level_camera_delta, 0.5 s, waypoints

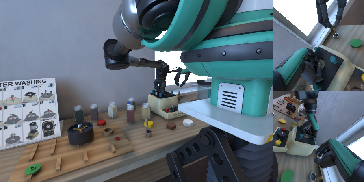R 306 193 942, -26 96 2, -96 -26 6, 10, tips 15 35 124, 21 59 125, 4 60 125, -12 60 122, -27 62 109. L 164 242 865, 0 100 0, -4 0 -100, 14, tips 17 -27 106, 17 -67 108, 6 -43 74, -10 -40 66, -21 -39 60. Base. Camera 343, -1 24 97, 100 3 0

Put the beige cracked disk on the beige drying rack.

R500500500500500500501t500500500i500500500m500500500r500500500l500500500 L500502500500500500501t500501501i500500500m499500500r500500499l500500500
